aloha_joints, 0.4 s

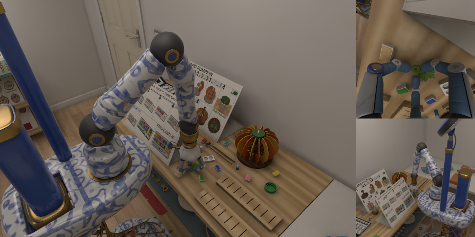R joints 24 42 9 133 -46 8 29, 364 -84 8, 0 0 -100, 100 0 0, 25, tips 0 -20 133, 18 10 133, -18 10 132. Torso joints 589. Base. Camera -58 -645 821, 45 66 -60, 80 -60 -6
[0.410, 0.730, 0.149, 2.327, -0.809, 0.136, 0.504, 0.18, 0.000, -0.020, 0.133, 0.018, 0.010, 0.133, -0.018, 0.010, 0.132, 0.589, 0.000, 0.000, 0.000]

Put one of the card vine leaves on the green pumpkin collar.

[0.406, 0.736, 0.142, 2.325, -0.811, 0.130, 0.505, 0.18, 0.000, -0.021, 0.132, 0.018, 0.010, 0.133, -0.018, 0.010, 0.132, 0.589, 0.000, 0.000, 0.000]
